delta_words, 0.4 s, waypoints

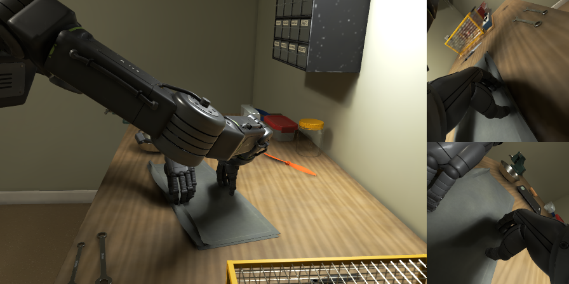R 47 413 896, -1 100 1, -38 -1 92, 44, tips 13 11 104, 18 68 105, 3 67 105, -11 68 102, -23 69 92. L -86 413 837, 1 100 -1, -38 2 92, 44, tips 12 -11 104, 18 -67 106, 3 -68 105, -11 -68 103, -23 -70 92. Camera 426, 1 31 95, 100 -3 0

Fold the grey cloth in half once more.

R down 3 tipaway 0 close 22t500506500i500492500m500493500r500492500l500492500 L down 3 tipaway 0 close 22t501494501i500509500m501508500r500509500l500508500
